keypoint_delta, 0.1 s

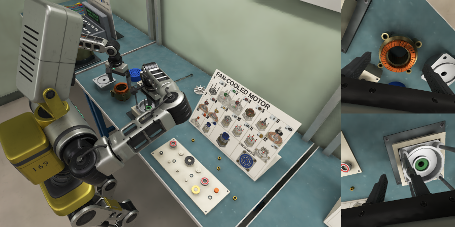R -83 742 739, 0 100 0, -64 0 77, 47. L -277 760 943, 0 100 0, -89 0 45, 110. Base. Camera 863, 0 73 68, 100 0 0

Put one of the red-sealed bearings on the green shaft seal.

R530504453503501497497501503 L500500500501500499501500499
